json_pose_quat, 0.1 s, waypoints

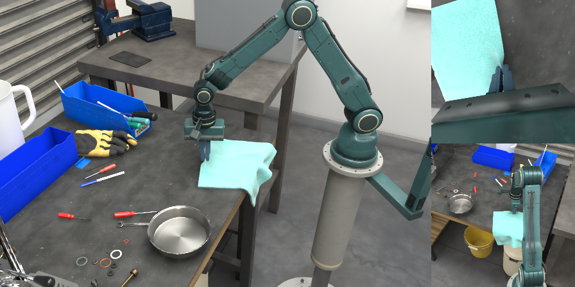R 426 -143 921, -1 0 -100, 92 -39 -1, 4. Camera 741 771 1675, -29 -75 -59, -94 35 0
{"arm": {"position": [0.426, -0.143, 0.921], "rotation": [0.002, -0.833, -0.554, 0.002], "gripper": 0.004}}

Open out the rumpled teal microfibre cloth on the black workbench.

{"arm": {"position": [0.456, -0.201, 0.921], "rotation": [0.000, -0.888, -0.461, -0.001], "gripper": 0.000}}
